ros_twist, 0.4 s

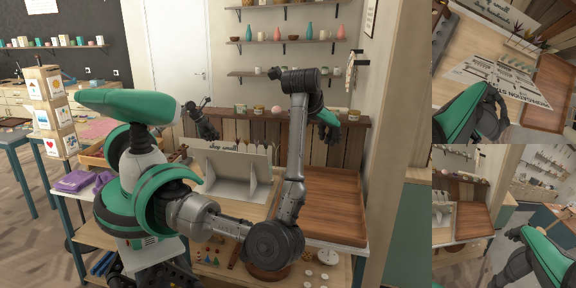R 356 -340 607, 0 26 -97, 100 0 0, 96, tips 15 -12 123, 21 106 124, 4 106 125, -13 107 122, -28 104 102. L 488 368 348, 35 -81 -48, -22 -56 80, 0, tips 17 -40 106, 19 -50 107, 7 -45 63, -10 -43 56, -22 -42 51. Base. Camera -186 -848 924, 43 81 -40, 87 -49 -5

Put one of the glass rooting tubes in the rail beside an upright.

right_twist: {linear: {x: 0.001, y: -0.001, z: 0.000}, angular: {x: 0.00, y: 0.00, z: 0.00}}
right_gripper: {position: 0.096}
right_thumb: {thumb_x: 0.000, thumb_y: 0.000, thumb_z: 0.000}
right_index: {index_x: 0.000, index_y: 0.000, index_z: 0.000}
right_middle: {middle_x: 0.000, middle_y: 0.000, middle_z: 0.000}
right_ring: {ring_x: 0.000, ring_y: 0.000, ring_z: 0.000}
right_little: {little_x: 0.000, little_y: 0.000, little_z: 0.000}
left_twist: {linear: {x: 0.001, y: -0.001, z: 0.000}, angular: {x: 0.00, y: 0.00, z: 0.00}}
left_gripper: {position: 0.000}
left_thumb: {thumb_x: 0.000, thumb_y: 0.000, thumb_z: 0.000}
left_index: {index_x: 0.000, index_y: 0.000, index_z: 0.000}
left_middle: {middle_x: 0.000, middle_y: 0.000, middle_z: 0.000}
left_ring: {ring_x: 0.000, ring_y: 0.000, ring_z: 0.000}
left_little: {little_x: 0.000, little_y: 0.000, little_z: 0.000}
cmd_vel: {linear: {x: 0.158, y: -0.089}, angular: {z: 0.064}}
